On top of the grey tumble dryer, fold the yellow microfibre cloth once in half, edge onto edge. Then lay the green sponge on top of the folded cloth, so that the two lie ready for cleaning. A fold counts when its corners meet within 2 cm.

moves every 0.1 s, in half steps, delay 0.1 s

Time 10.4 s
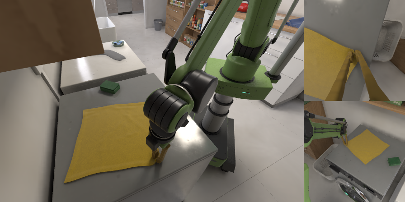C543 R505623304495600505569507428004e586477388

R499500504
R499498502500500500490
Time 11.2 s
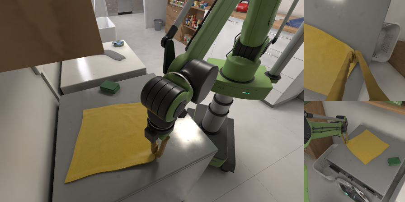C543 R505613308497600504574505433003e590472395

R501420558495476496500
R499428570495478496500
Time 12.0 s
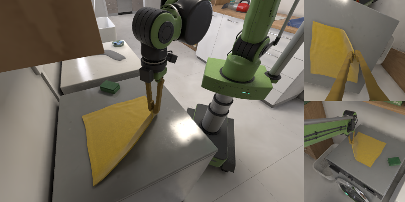C543 R502590336500600499580499439003e602461416

R488500581502532501500
R489506573502528501500
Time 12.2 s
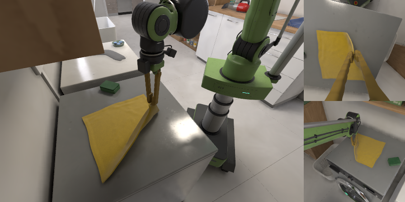C543 R500590347500600499569500428003e605459421

R489510560500520500500
R494508534500510500500
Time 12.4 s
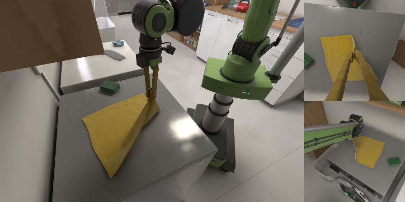C543 R499590352500600500564500423003e605459422

R499502515
R501498503
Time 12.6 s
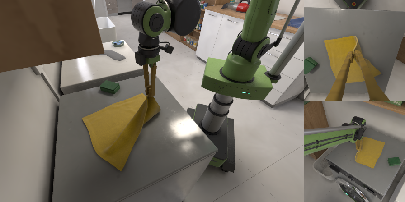C543 R498592357500600499560499420003e605459424

hold
hold
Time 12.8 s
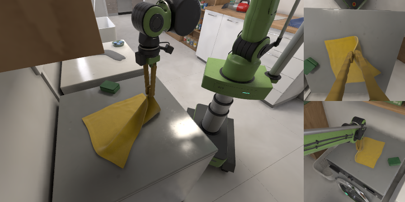C543 R499592357500600500560500420003e605459424

hold
hold
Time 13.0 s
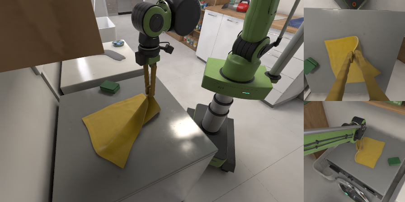C543 R499592357500600500560500420003e605459423

hold
hold
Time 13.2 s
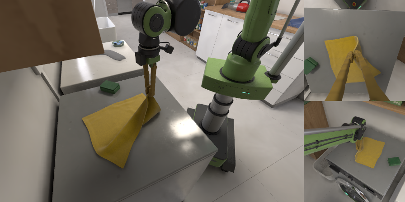C543 R499592357500600500560500420003e605459423

hold
hold
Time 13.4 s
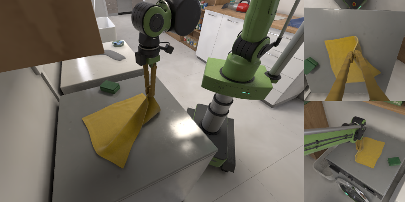C543 R499592357500600500560500420003e605459423

hold
hold
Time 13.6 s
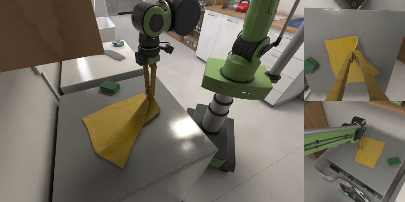C543 R499592357500600500560500420003e605459423

hold
hold
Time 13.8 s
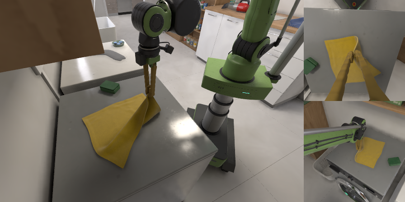C543 R499592357500600500560500420003e605459423

hold
hold
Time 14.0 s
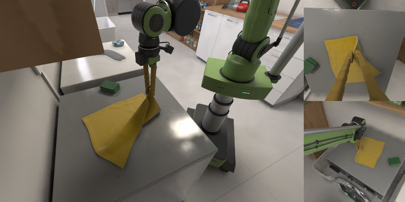C543 R499592357500600500560500420003e605459423

hold
hold
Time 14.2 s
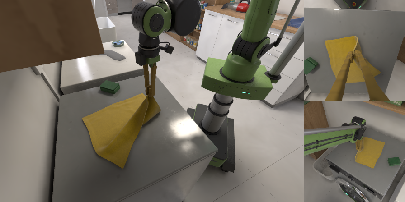C543 R499592357500600500560500420003e605459423

hold
hold
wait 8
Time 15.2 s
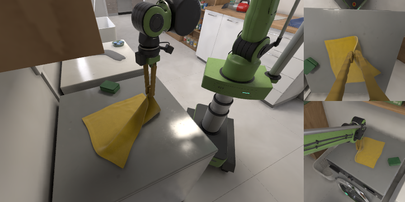C543 R499592357500600500560500420003e605459423

hold
hold
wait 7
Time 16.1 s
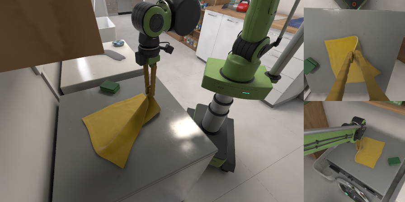C543 R499592357500600500560500420003e605459423

hold
hold
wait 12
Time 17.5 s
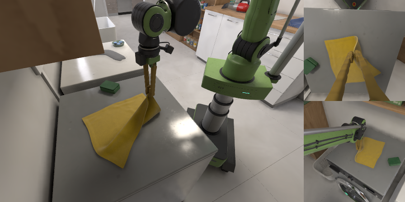C543 R499592357500600500560500420003e605459423

hold
hold
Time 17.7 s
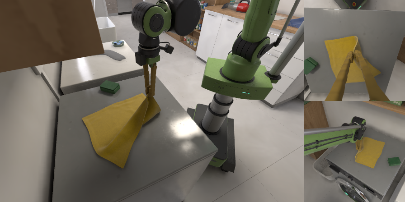C543 R499592357500600500560500420003e605459423

hold
hold
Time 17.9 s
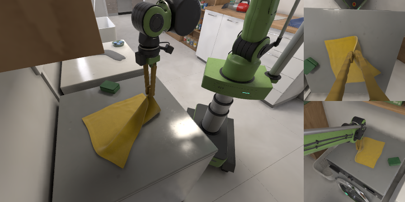C543 R499592357500600500560500420003e605459423

hold
hold
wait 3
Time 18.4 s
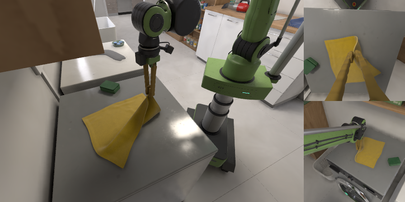C543 R499592357500600500560500420003e605459423

hold
hold
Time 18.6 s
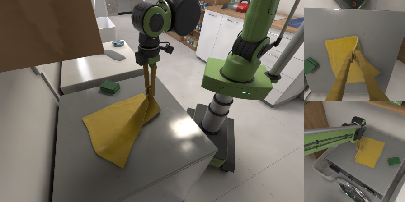C543 R499592357500600500560500420003e605459423

hold
hold
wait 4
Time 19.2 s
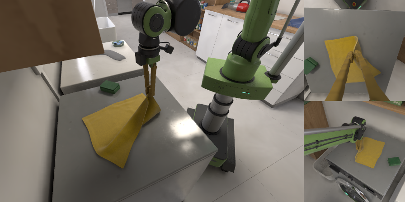C543 R499592357500600500560500420003e605459423

hold
hold
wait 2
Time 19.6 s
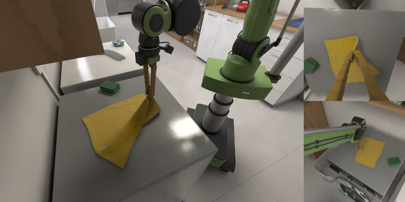C543 R499592357500600500560500420003e605459423

hold
hold
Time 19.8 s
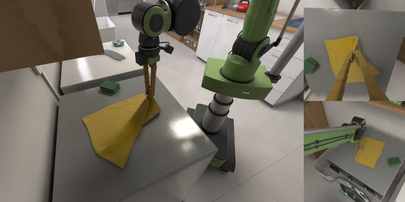C543 R499592357500600500560500420003e605459423

R496504524500508500500
R490510545500516500500
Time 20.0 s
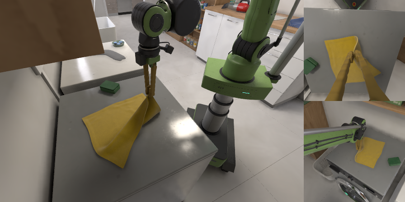C543 R499592357500600500560500420003e605459423

R485516560500524500500
R482518564500530500500
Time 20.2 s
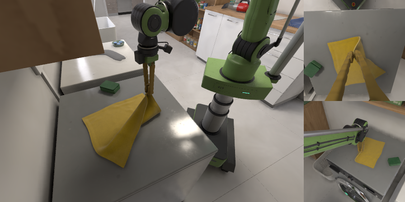C543 R497593363500600499554499416003e605458425

R480520563503532499500
R480522563503534499500
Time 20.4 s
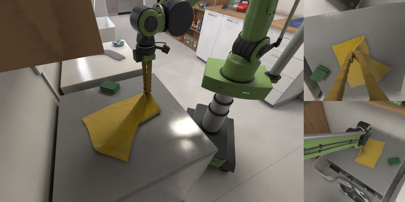C543 R495596369500600499544499410003e604459426

R481524559502534501500
R481526559500534500500
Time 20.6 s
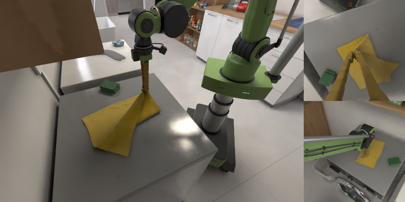C543 R493598375500600500532500405003e602459427

R482534555500534500500
R483542549502534501500
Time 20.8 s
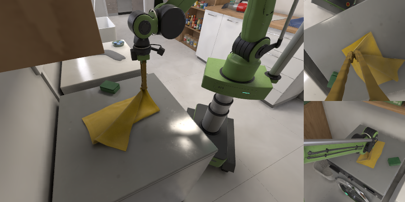C543 R491602381500600499520499402003e600459428

R489550536502532501500
R494554528500526500500
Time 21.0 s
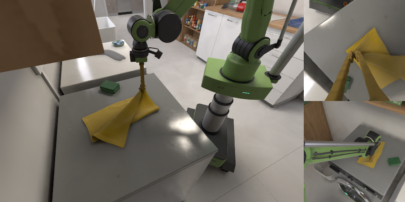C543 R489607386500600500508500400003e596461428

R496550518500518500500
R498544512500512500500
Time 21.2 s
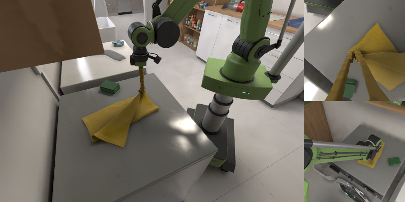C543 R489613388500600499499499400003e592462427

R500536506
R501526504500502500521
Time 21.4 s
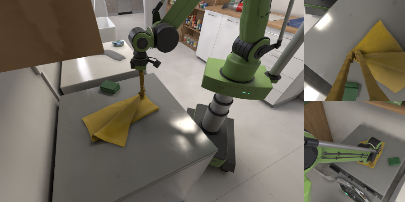C543 R488617389500600500496500400003e589464427

R501514503
hold
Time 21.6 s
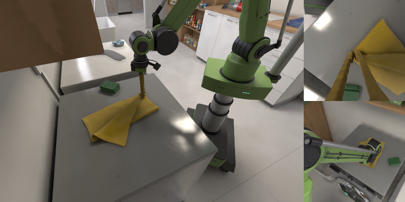C543 R488620389500600500495500400003e587465426

hold
hold
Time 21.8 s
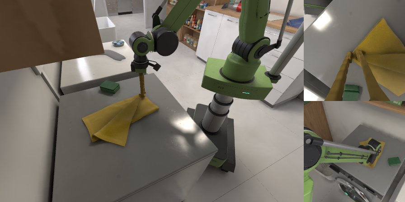C543 R488620389500600500495500400015e586465426

hold
hold
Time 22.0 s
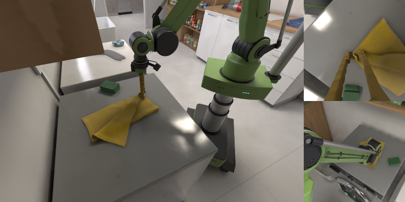C543 R488620389500600500495500400024e586465426

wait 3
R499500502
hold
hold
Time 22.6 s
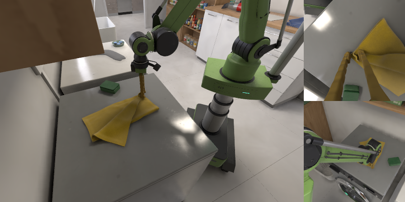C543 R488620389500600500495500400024e586465426

hold
R499476497500500500520
R498456489500498500500
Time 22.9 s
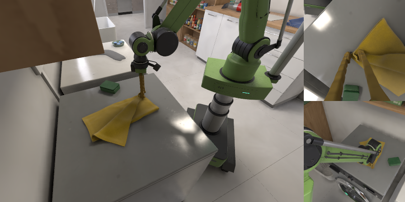C543 R488620389500600500495500400024e586465426

R494448464500492500500
R484456437502486501500
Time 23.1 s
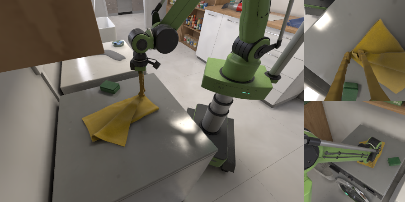C543 R488616388500600500496500400025e589464426

R480468412502480501500
R479478397502476501500
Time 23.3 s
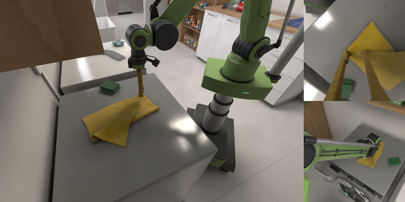C543 R486611381500600501501501400040e590463425

R476488394502472501500
R477494390502470501500
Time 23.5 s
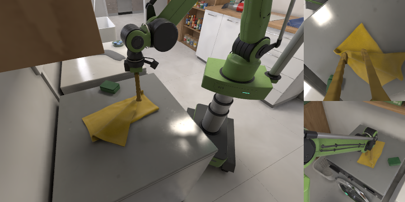C543 R484609370500600502509502400044e589465421

R477498390502468501500
R476502389501468503500
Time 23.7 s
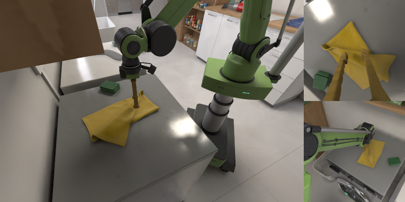C543 R482608359499600503520503402044e586467415

R476506394501470503500
R476508394501470503500
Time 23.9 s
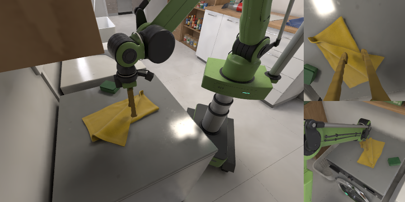C543 R479609347499600505532505405044e582470410

R480512402502474501500
R481514415500480500500
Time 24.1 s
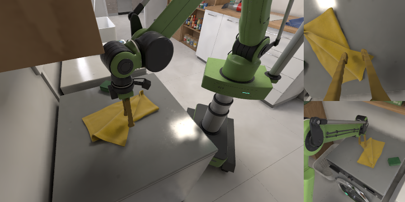C543 R477610335498600506542506409044e579474403

R484516431499486502500
R488514449499490502500
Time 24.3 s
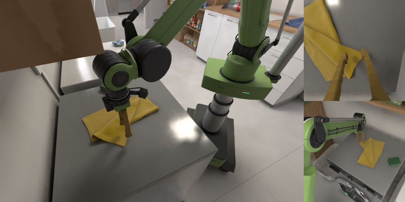C543 R475611325497600506549507413044e576478398

R495508473
hold
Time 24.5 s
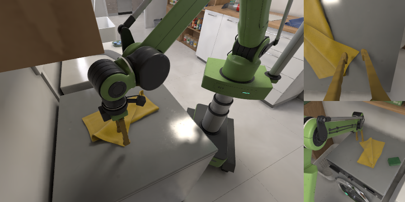C543 R473614319497600507553508415044e574482394

hold
hold
